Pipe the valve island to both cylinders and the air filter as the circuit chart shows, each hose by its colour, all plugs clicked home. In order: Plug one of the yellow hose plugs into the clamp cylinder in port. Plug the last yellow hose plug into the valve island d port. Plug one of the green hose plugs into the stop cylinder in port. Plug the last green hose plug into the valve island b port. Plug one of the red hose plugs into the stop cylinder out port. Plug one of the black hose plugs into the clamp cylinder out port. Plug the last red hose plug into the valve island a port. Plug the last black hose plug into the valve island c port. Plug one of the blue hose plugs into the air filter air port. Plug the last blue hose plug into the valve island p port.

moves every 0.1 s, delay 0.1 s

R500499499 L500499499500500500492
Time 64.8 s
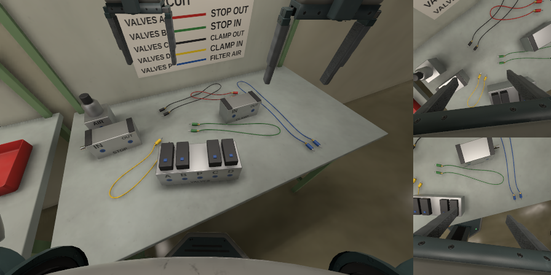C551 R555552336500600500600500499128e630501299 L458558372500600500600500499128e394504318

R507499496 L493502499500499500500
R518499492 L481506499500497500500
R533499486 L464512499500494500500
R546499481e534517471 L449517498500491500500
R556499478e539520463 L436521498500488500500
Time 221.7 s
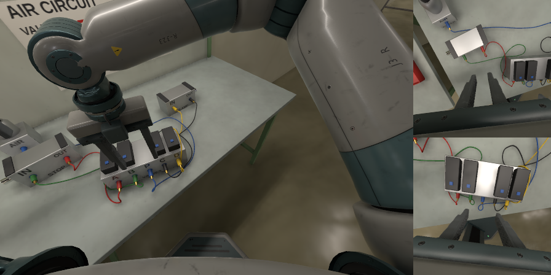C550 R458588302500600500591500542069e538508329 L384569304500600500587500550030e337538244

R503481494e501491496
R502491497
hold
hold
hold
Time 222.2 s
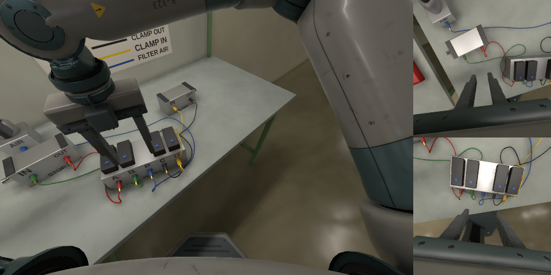C550 R459579300500600500591500542069e539503327 L384569304500600500587500550030e337538244

hold
hold
hold
hold
hold
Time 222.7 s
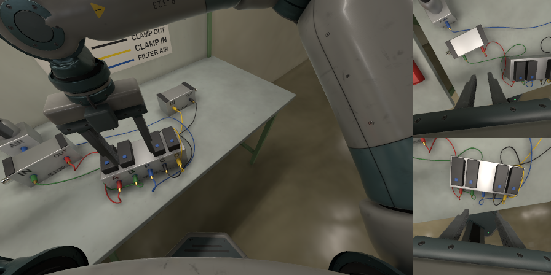C550 R459579300500600499591500542069e539503327 L384569304500600500587500550030e337538244

hold
hold
hold
hold
hold
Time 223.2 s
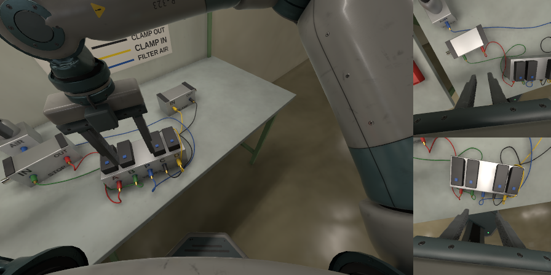C550 R459579300500600500591500542069e539503327 L384569304500600500587500550030e337538244

done
